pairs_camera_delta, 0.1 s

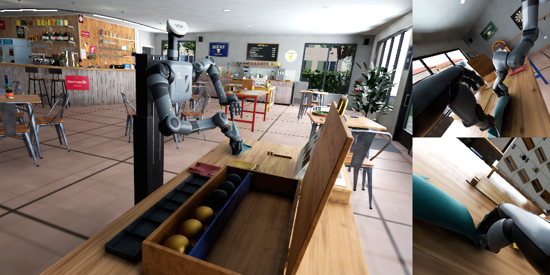R 174 87 1563, -5 96 26, 90 15 -41, 0, tips 17 45 121, 24 57 124, 6 56 124, -13 52 121. L 184 -144 1765, -1 93 -37, -8 37 93, 70, tips 17 -3 123, 28 -90 124, 6 -90 124, -16 -90 121. Base. Camera 495, 6 -96 -26

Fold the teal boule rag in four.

R: position x=-1 y=+4 z=-1 rotation rx=-0.2 ry=+0.0 rz=+0.4 thumb thumb_x=+5 thumb_y=+26 thumb_z=-14 index index_x=-2 index_y=-21 index_z=-9 middle middle_x=+0 middle_y=-8 middle_z=-4 ring ring_x=+0 ring_y=+1 ring_z=+0 | L: position x=+0 y=-5 z=+6 rotation rx=-3.7 ry=+0.2 rz=+0.3 grip=+6 thumb thumb_x=-1 thumb_y=+6 thumb_z=-1 index index_x=+0 index_y=+0 index_z=+0 middle middle_x=+0 middle_y=+0 middle_z=+0 ring ring_x=+0 ring_y=+0 ring_z=+0 | base forward=+0 left=+0 turn_left=+0.0
